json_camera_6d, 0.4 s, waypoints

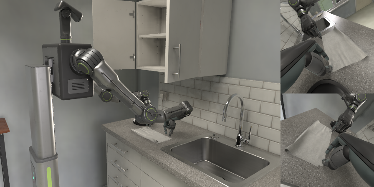R 198 282 1587, -12 98 18, -54 -22 81, 12, tips 18 35 148, 18 76 149, 8 52 89, -12 48 78, -25 46 71. L 66 245 1771, -9 99 7, -59 -11 80, 12, tips 18 -34 148, 18 -76 149, 8 -52 88, -12 -48 79, -25 -47 71. Camera 1530, 0 -98 -20
{"right": {"position": [0.198, 0.282, 1.587], "rotation": [-0.833, 0.004, -0.553, -0.541, -0.218, 0.812], "gripper": 0.012, "thumb": [0.018, 0.035, 0.148], "index": [0.018, 0.076, 0.149], "middle": [0.008, 0.052, 0.089], "ring": [-0.012, 0.048, 0.078], "little": [-0.025, 0.046, 0.071]}, "left": {"position": [0.066, 0.245, 1.771], "rotation": [-0.800, -0.030, -0.600, -0.593, -0.114, 0.797], "gripper": 0.012, "thumb": [0.018, -0.034, 0.148], "index": [0.018, -0.076, 0.149], "middle": [0.008, -0.052, 0.088], "ring": [-0.012, -0.048, 0.079], "little": [-0.025, -0.047, 0.071]}}

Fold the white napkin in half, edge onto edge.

{"right": {"position": [0.198, 0.300, 1.588], "rotation": [-0.796, 0.012, -0.605, -0.594, -0.212, 0.776], "gripper": 0.011, "thumb": [0.018, 0.035, 0.148], "index": [0.018, 0.076, 0.149], "middle": [0.008, 0.052, 0.088], "ring": [-0.012, 0.048, 0.078], "little": [-0.025, 0.046, 0.071]}, "left": {"position": [0.065, 0.263, 1.774], "rotation": [-0.813, -0.032, -0.581, -0.574, -0.120, 0.810], "gripper": 0.012, "thumb": [0.018, -0.034, 0.148], "index": [0.018, -0.077, 0.149], "middle": [0.008, -0.052, 0.088], "ring": [-0.012, -0.048, 0.079], "little": [-0.025, -0.047, 0.071]}}
